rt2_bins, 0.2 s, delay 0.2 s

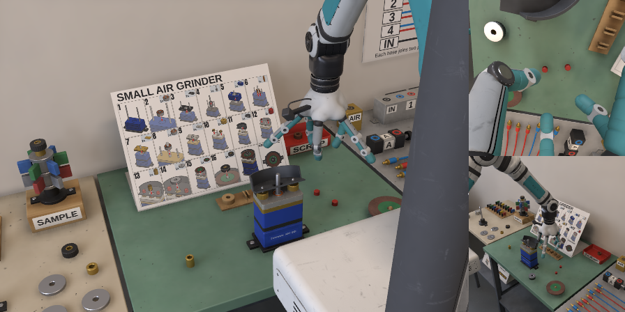R 569 -100 180, 1 1 -100, 75 -66 0, 60, tips 0 -25 147, 114 -37 128, 26 36 147, -26 36 147, -113 -37 129. Base. Camera -272 417 775, 80 -29 -53, -37 -93 -5

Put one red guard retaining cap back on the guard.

0 129 115 95 128 128 84 198 128 128 128 128 128 128 125 123 128 131 124 128 128 128 128 128 128 128
